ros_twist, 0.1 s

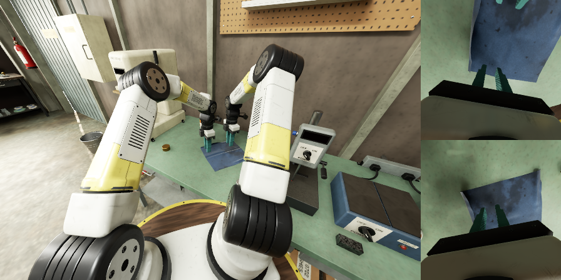R 625 -321 40, -1 0 -100, -99 -14 1, 25. L 606 -174 37, -1 0 -100, -99 -14 1, 26. Camera -49 -23 569, 79 -20 -57, -25 -97 0

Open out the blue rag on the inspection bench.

right_twist: {linear: {x: 0.023, y: 0.005, z: -0.053}, angular: {x: 0.00, y: 0.00, z: 0.00}}
right_gripper: {position: 0.025}
left_twist: {linear: {x: 0.022, y: 0.005, z: -0.069}, angular: {x: 0.00, y: 0.00, z: 0.00}}
left_gripper: {position: 0.026}
